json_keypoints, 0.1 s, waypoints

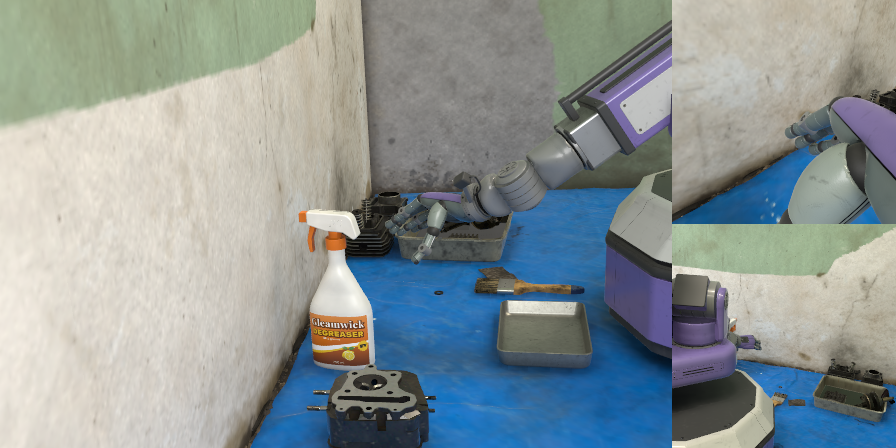R 465 454 179, 36 59 -72, 93 -26 25, 93, tips 15 -9 122, 22 103 119, 4 104 123, -13 105 119, -28 101 99. Camera -545 1281 591, 80 -54 -28, -58 -82 -7
{"arm": {"points": [421.1, 383.2, 265.5, 412.3, 469.2, 164.9, 517.5, 439.3, 193.7], "thumb": [15.1, -9.5, 121.9], "index": [21.5, 103.0, 119.2], "middle": [3.9, 104.4, 123.3], "ring": [-12.6, 105.4, 119.2], "little": [-28.1, 101.1, 98.7]}}

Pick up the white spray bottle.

{"arm": {"points": [391.3, 404.4, 260.2, 388.6, 499.3, 167.7, 490.9, 458.3, 191.2], "thumb": [15.2, -8.6, 121.8], "index": [21.5, 102.9, 119.6], "middle": [3.9, 103.8, 123.2], "ring": [-12.3, 104.9, 119.2], "little": [-28.1, 101.0, 98.3]}}
